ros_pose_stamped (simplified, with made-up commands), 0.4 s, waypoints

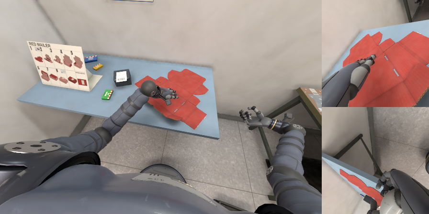R 598 -384 867, 47 82 31, 16 27 -95, 16, tips 17 25 106, 17 69 108, 6 43 75, -10 40 66, -21 39 60. L 520 87 870, 0 0 -100, -87 49 0, 28, tips 56 -104 75, 26 -140 101, 4 -154 102, -18 -144 97, -39 -121 88. Base. Camera 120 17 1406, 56 14 -82, 24 -97 0
right_pose: {position: {x: 0.5981, y: -0.3845, z: 0.8674}, orientation: {x: -0.566, y: 0.152, z: -0.209, w: 0.783}}
right_gripper: {position: 0.0165}
right_thumb: {thumb_x: 0.0170, thumb_y: 0.0247, thumb_z: 0.1061}
right_index: {index_x: 0.0175, index_y: 0.0689, index_z: 0.1076}
right_middle: {middle_x: 0.0060, middle_y: 0.0434, middle_z: 0.0746}
right_ring: {ring_x: -0.0095, ring_y: 0.0401, ring_z: 0.0656}
right_little: {little_x: -0.0209, little_y: 0.0390, little_z: 0.0596}
left_pose: {position: {x: 0.5197, y: 0.0868, z: 0.8700}, orientation: {x: 0.506, y: -0.863, z: -0.001, w: 0.001}}
left_gripper: {position: 0.0283}
left_thumb: {thumb_x: 0.0556, thumb_y: -0.1036, thumb_z: 0.0751}
left_index: {index_x: 0.0261, index_y: -0.1400, index_z: 0.1013}
left_middle: {middle_x: 0.0041, middle_y: -0.1538, middle_z: 0.1019}
left_ring: {ring_x: -0.0179, ring_y: -0.1444, ring_z: 0.0973}
left_little: {little_x: -0.0393, little_y: -0.1205, little_z: 0.0883}
base: {forward: 0.0000, left: 0.0000, turn_left: 0.000}

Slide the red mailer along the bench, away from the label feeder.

right_pose: {position: {x: 0.5981, y: -0.3844, z: 0.8675}, orientation: {x: -0.566, y: 0.152, z: -0.209, w: 0.783}}
right_gripper: {position: 0.0157}
right_thumb: {thumb_x: 0.0171, thumb_y: 0.0244, thumb_z: 0.1057}
right_index: {index_x: 0.0173, index_y: 0.0689, index_z: 0.1077}
right_middle: {middle_x: 0.0065, middle_y: 0.0434, middle_z: 0.0745}
right_little: {little_x: -0.0205, little_y: 0.0389, little_z: 0.0597}
left_pose: {position: {x: 0.5095, y: 0.0798, z: 0.7918}, orientation: {x: 0.505, y: -0.861, z: 0.016, w: -0.046}}
left_gripper: {position: 0.0281}
left_thumb: {thumb_x: 0.0552, thumb_y: -0.1038, thumb_z: 0.0745}
left_index: {index_x: 0.0267, index_y: -0.1426, index_z: 0.0976}
left_middle: {middle_x: 0.0042, middle_y: -0.1531, middle_z: 0.1023}
left_ring: {ring_x: -0.0180, ring_y: -0.1445, ring_z: 0.0971}
left_little: {little_x: -0.0399, little_y: -0.1230, little_z: 0.0850}
